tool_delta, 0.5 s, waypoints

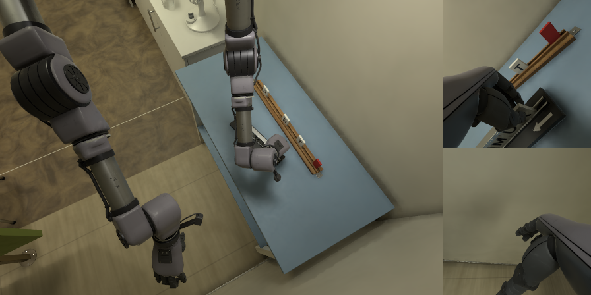R -128 729 -48, 0 100 0, 1 0 -100, 96, tips 15 -12 123, 26 105 124, 5 106 125, -16 106 122, -40 102 103. L 202 879 338, -10 96 25, -80 8 -59, 7, tips 15 -37 124, 22 -60 125, 5 -59 125, -12 -43 55, -28 -40 50. Base. Camera 939, -1 93 38, 100 1 0

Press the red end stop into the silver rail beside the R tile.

R500500500 L509495471502503500521t500512500i501491500m500490500r500502509l500502508 B500500500
